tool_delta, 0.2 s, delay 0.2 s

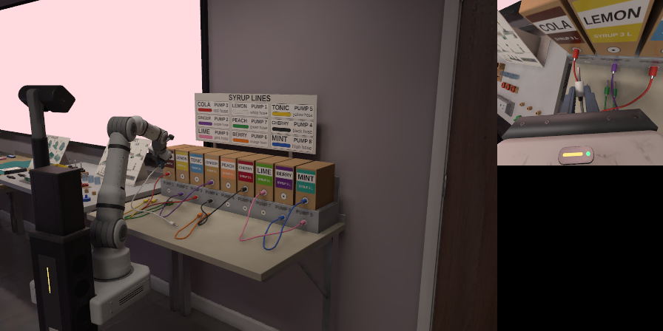R -460 425 2128, -12 78 62, 87 39 -31, 16. Base. Camera 639, 0 20 98, 100 0 0

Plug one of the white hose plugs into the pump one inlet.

R480530592521510532484 B500500500
